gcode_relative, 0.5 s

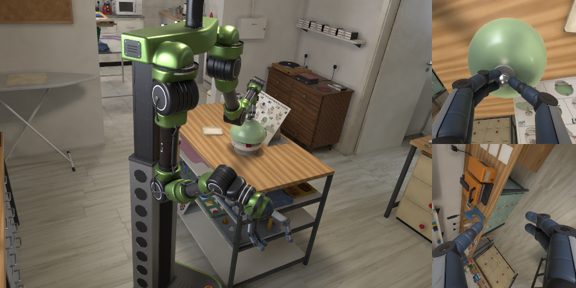R 503 -363 385, 61 -13 -78, -79 0 -62, 72, tips 0 -45 145, 12 44 147, -12 44 147. L 71 821 243, 4 -7 -100, -51 86 -8, 12, tips 0 16 144, 12 -14 146, -12 -14 146. Base. Camera 578 -1159 1093, -30 83 -47, 92 38 9

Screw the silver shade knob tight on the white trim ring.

T1 G91 G1 X0.0 Y0.0 Z0.0 A0.0 B0.0 C0.0 S71.9
T2 G91 G1 X0.1 Y0.8 Z0.2 A0.5 B0.0 C-7.3 S0.0
T2 M100 (thumb) 0.0 1.9 0.9
T2 M100 (middle) 0.0 -1.5 0.4
